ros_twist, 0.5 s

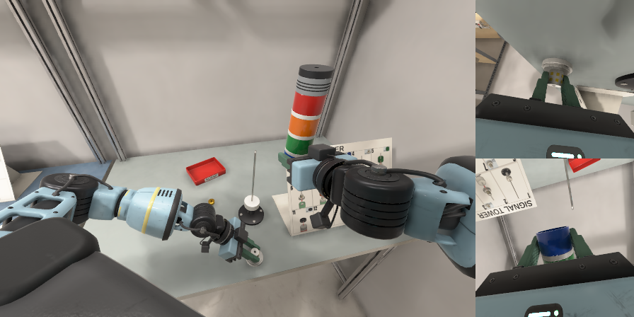R 508 63 363, 76 56 -34, -59 80 -1, 55. L 419 109 30, 21 -69 -69, 96 29 0, 25. Base. Head 25 37. Camera 134 37 622, 72 34 -61, 42 -91 0

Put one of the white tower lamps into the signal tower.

right_twist: {linear: {x: 0.000, y: 0.000, z: 0.000}, angular: {x: 0.00, y: 0.00, z: 0.00}}
right_gripper: {position: 0.045}
left_twist: {linear: {x: 0.001, y: 0.000, z: 0.037}, angular: {x: 0.00, y: 0.00, z: 0.00}}
left_gripper: {position: 0.000}
cmd_vel: {linear: {x: 0.000, y: 0.000}, angular: {z: 0.000}}
head: {pan: 0.00, tilt: 0.00}
